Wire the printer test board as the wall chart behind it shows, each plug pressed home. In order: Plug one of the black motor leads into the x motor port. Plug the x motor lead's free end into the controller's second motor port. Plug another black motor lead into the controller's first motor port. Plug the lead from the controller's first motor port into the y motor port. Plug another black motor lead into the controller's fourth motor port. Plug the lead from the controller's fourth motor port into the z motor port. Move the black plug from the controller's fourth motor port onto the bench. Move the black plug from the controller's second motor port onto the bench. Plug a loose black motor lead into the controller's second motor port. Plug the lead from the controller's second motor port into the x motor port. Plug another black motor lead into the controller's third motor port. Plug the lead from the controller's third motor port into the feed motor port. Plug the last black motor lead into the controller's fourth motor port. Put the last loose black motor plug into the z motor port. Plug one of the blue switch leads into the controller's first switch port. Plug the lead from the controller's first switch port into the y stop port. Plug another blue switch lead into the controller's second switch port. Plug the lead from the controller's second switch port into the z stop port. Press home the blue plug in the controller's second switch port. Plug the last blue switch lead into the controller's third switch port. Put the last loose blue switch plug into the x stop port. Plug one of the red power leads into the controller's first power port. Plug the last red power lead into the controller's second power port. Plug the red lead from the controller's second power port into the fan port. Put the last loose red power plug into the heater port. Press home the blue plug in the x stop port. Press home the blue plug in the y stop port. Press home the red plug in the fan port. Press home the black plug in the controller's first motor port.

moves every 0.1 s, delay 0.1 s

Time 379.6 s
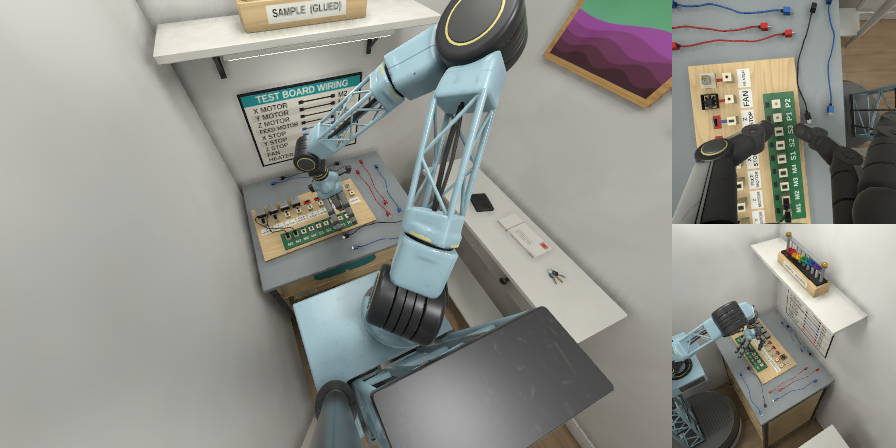C557 R507679397537593508525498403025t500475676i530623659m500523678r470624657e562535370

R544507502501504492500e507499496
R543506502502504492500
R543507501502503492500
R544507500502502492500e507501499
R543508499502503492500
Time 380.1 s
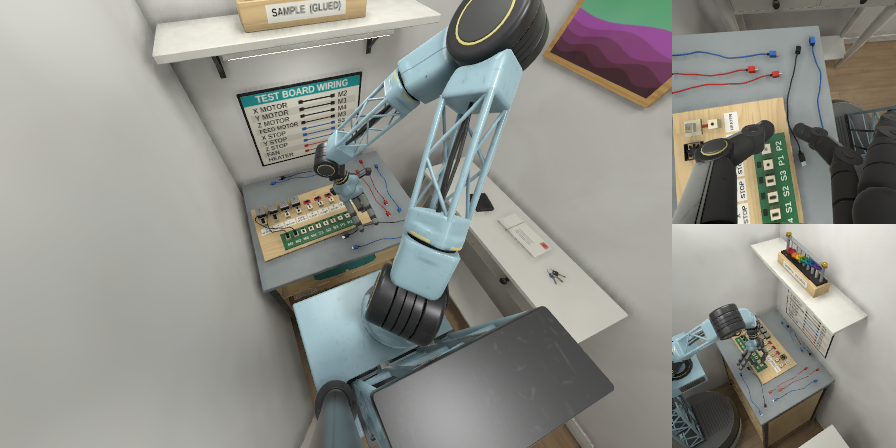C557 R533683398550586508519498402025t500475676i530622659m500523678r470624657e568534367

R544508498501503492500
R544509498501503492500e509506502
R547511501502503492500
R551513505502503493500e515510504
R555515504502503493500
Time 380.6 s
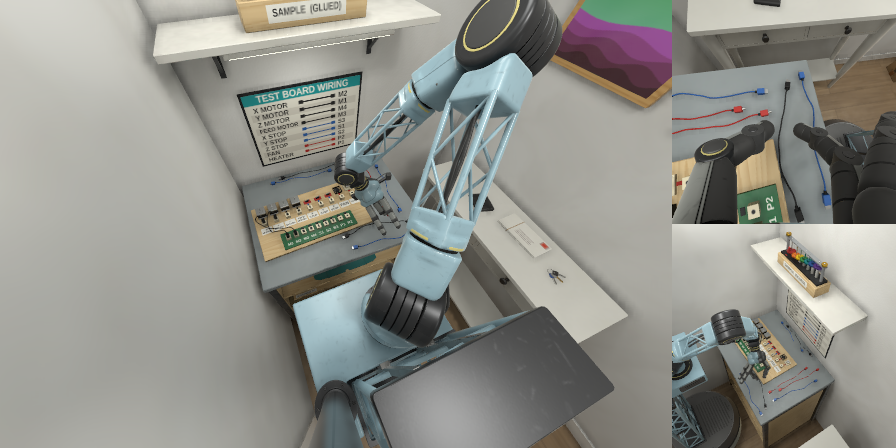C557 R555687398561579507514498401025t500475676i530623659m500523678r470624657e572536368

R556517502502503493500e520515506
R552521500502502493500
R545524500501502493500
R533527499501502493500e510529520
R521528500502503493500
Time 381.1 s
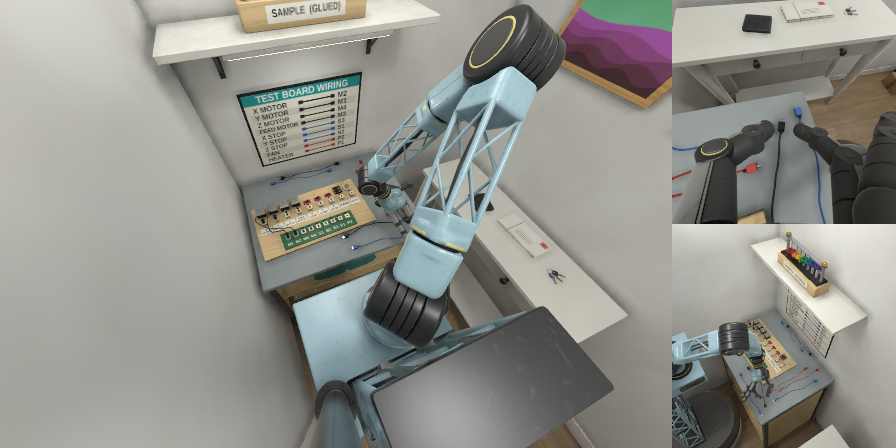C557 R582699398571571505508499400025t500475676i530623659m500523678r470624657e582547374

R510529499502502495500
R501527499e499530522
R497522498500500499500
R499516498
R499509499
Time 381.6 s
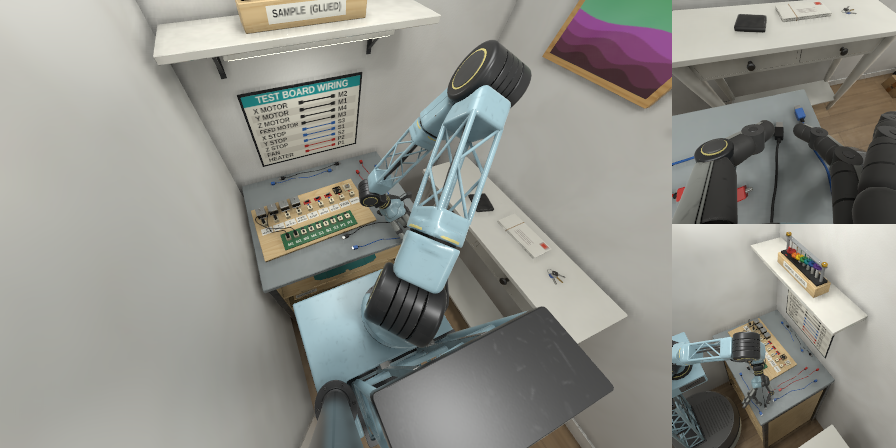C557 R585711398574567504506500400025t500475676i530623659m500523678r470624657e582559382

hold
hold
hold
R500500502500498504500
R501501503499497509500e519489483
R502501503499496512500
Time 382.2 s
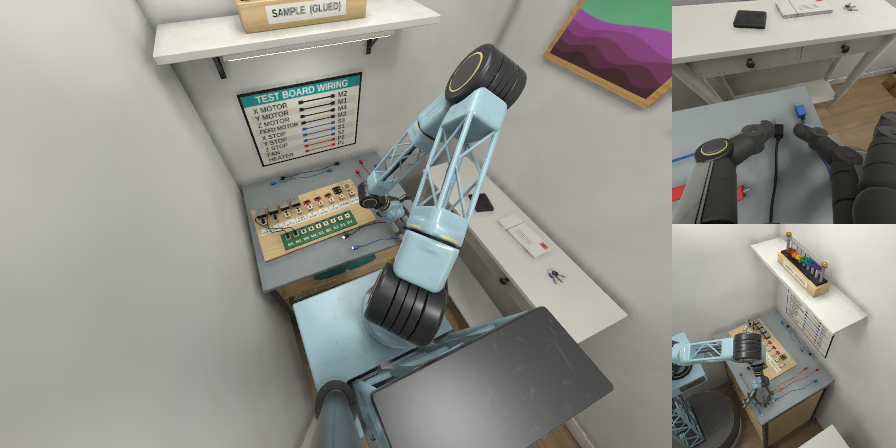C557 R585712398573568505507500400025t500475676i530623659m500523678r470624657e583561383

R502502503499496512500
R500504503
R500506501500499503500
R500509500500500501500
R500510500
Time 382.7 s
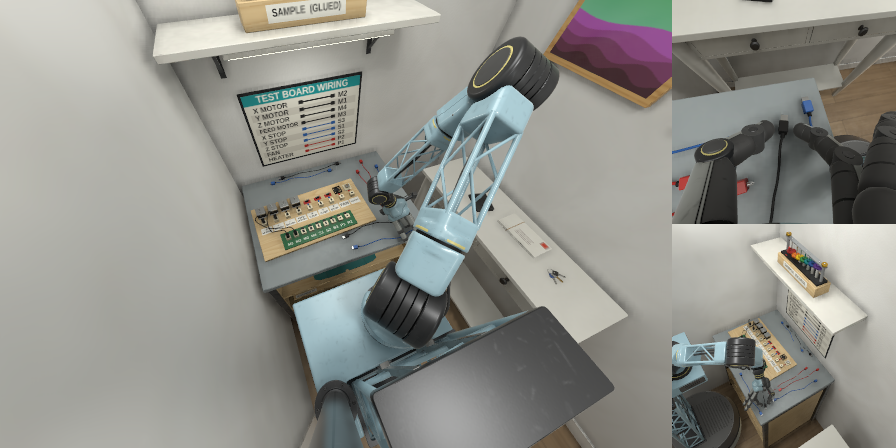C557 R585714399562578507512500401025t500475676i530623659m500523678r470624657e590556376

R500509501
R500506501e504507503
R500503500
hold
hold
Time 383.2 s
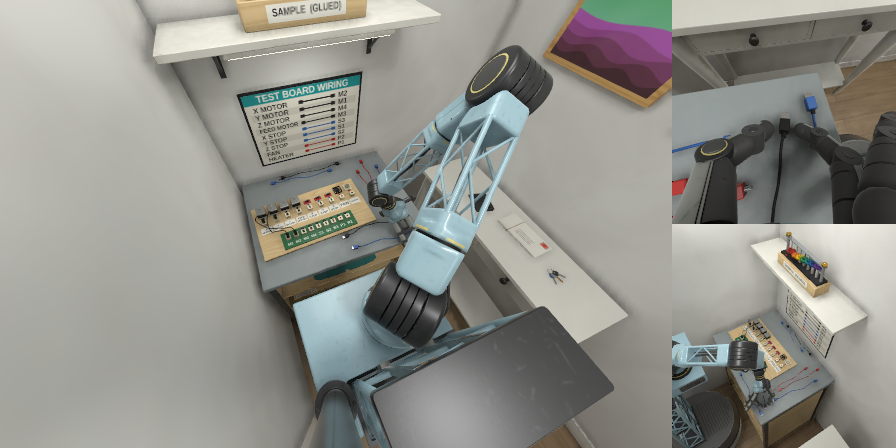C557 R585718400562578507512500401025t500475676i530622659m500523678r470624657e591560378

Rt500501500i500502498m500499500
Rt500504500m500496500
hold
Rt500504500m500496500
Rt500504500m500496500
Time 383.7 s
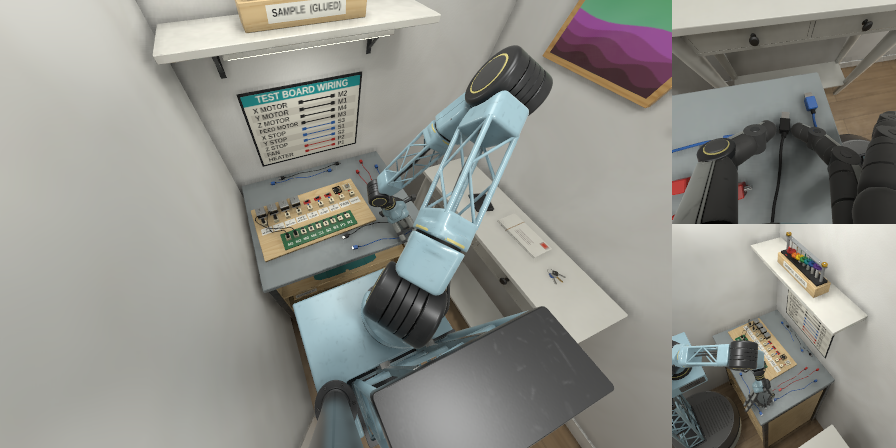C557 R585718400562578508512500401018t500478676i530622660m500519678r470624657e592560378

Rt500504500m500496500
Rt500504500m500495500
Rt500502500m500499500
Rt500505498i500502498m500491497r500498502
Rt500512495i500498502m500482492r500493506
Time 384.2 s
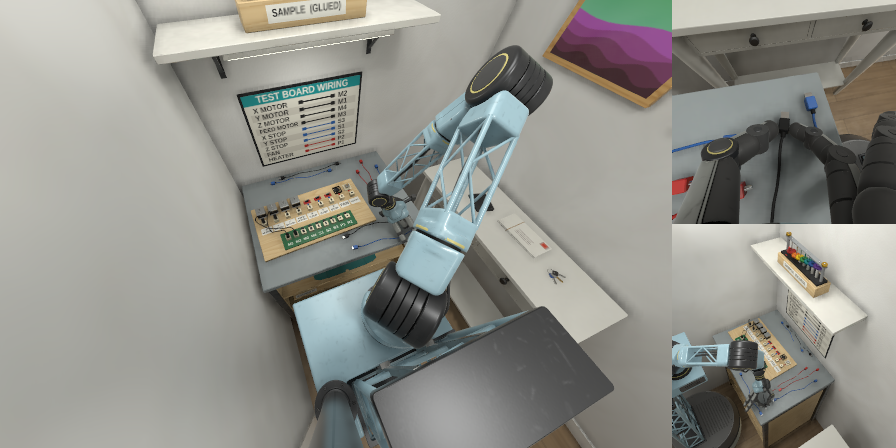C557 R585718400562578508512500401012t500481676i530621660m500516678r470624657e591560378

Rt500514494i500494505m500479490
Rt500508497i500492507m500487495r500492506
R500499500t500506498i500491507m500490496r500492506
R499493498i500493505r500492506
R498487497i500496503r500492505
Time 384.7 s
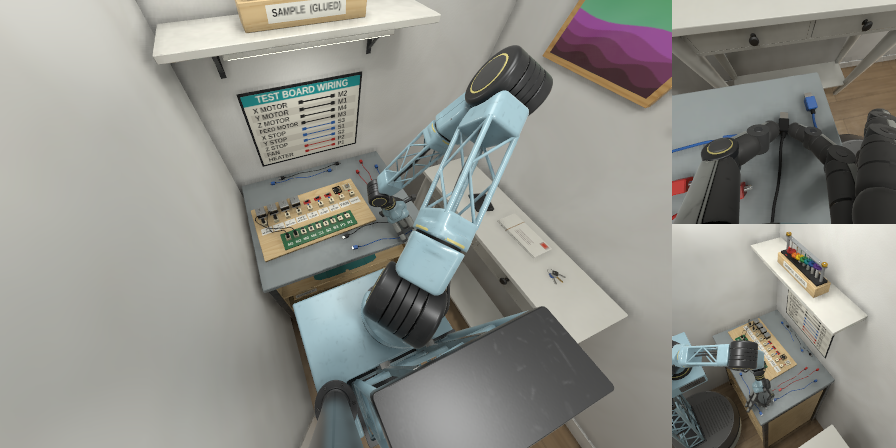C557 R585717399562578507512500401010t500482675i530611669m500515678r470612667e591559378

R498489498r500492505
Ri500499501r500493504
Rr500492504
hold
Rr500494503
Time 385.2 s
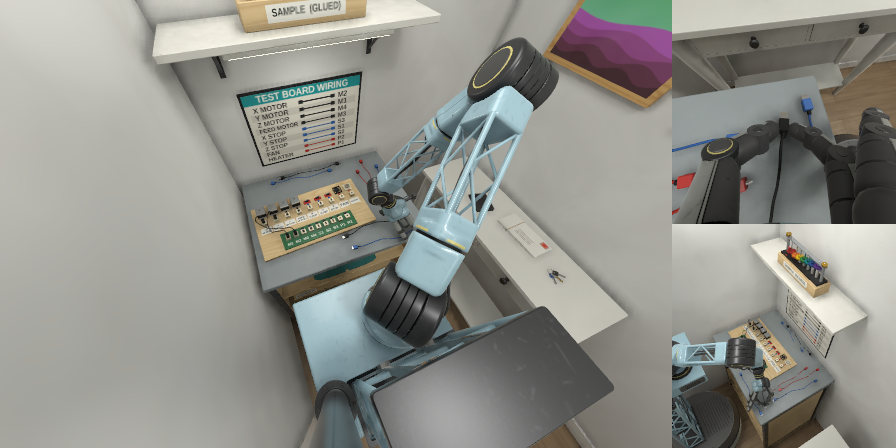C557 R584714399562578507512500401010t500482675i530607671m500515678r470600674e590557376

R499497500r500494502
R496484499499499500500e496487492
R490470497499498499500
R484463495499497498500e484469484
R479463495499496498500t500508497i500501499m500487494r500501500
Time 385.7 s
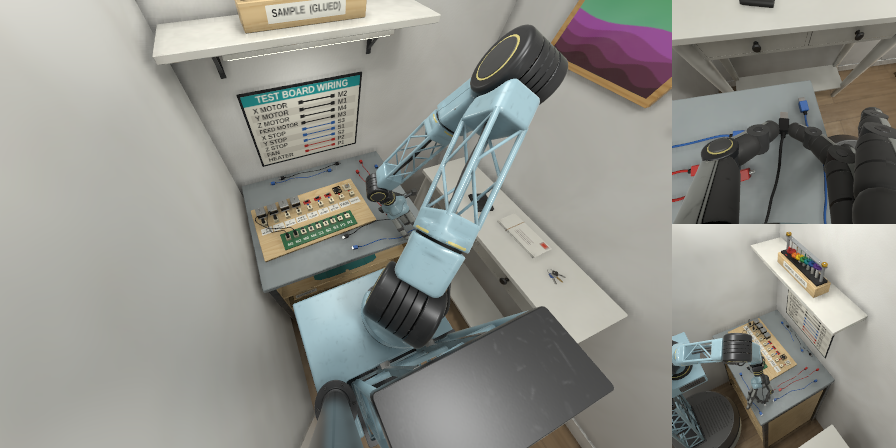C557 R580704398562578509515499401010t500482675i530607671m500515678r470594676e586548372

R478465493499496498500t500509496m500485493
R477465490499496497500t500511496m500482492e479472484
R476467488498496497500t500513495m500480491
R475469488498496498500t500514494m500478489
R475469488499497498500t500515494m500476489
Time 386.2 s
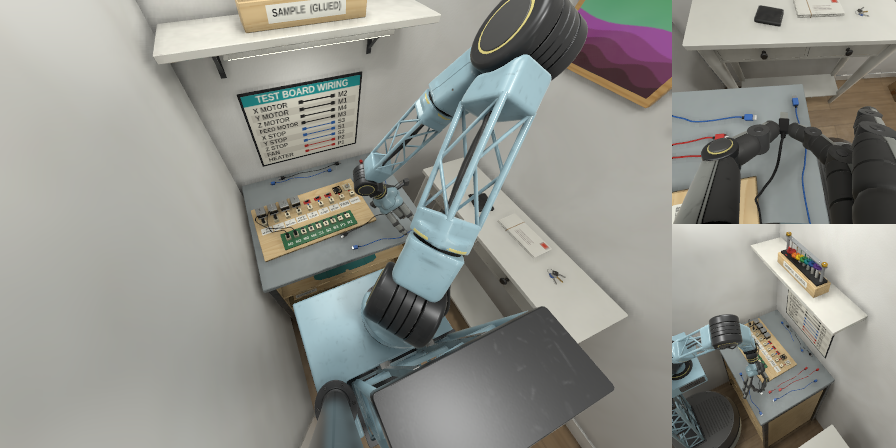C557 R570688393564576512522496402009t500482675i530603673m500515677r470595676e578536364

R476467488499497499500e480474478
R476467488499497499500
R476468488499497499500
R474470488499497499500e480478474
R473470487498497499500
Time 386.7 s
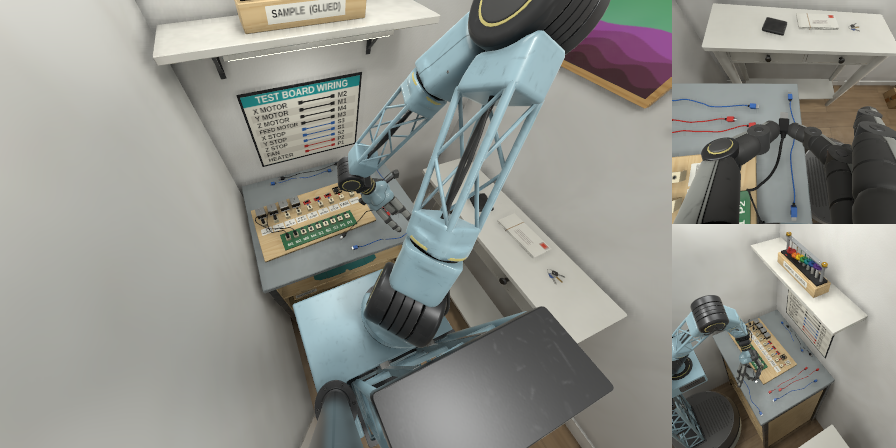C557 R556670386565574515528495404009t500482675i530603673m500515677r470595676e564519350

R474470486498497498500
R474470485499497498500
R474471484499498499500
R474471484499498500500e482482465
R474471485499498500500
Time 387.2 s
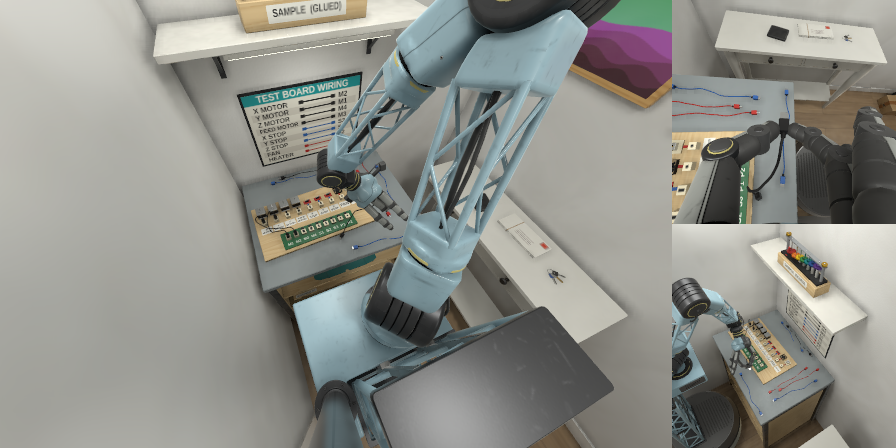C557 R542654379566573518533493406009t500482675i530603673m500515677r470595676e553509333

R474471486500497500500
R474472485500497500500
R474474484500498500500
R473477484499498500500
R471479485499498500500
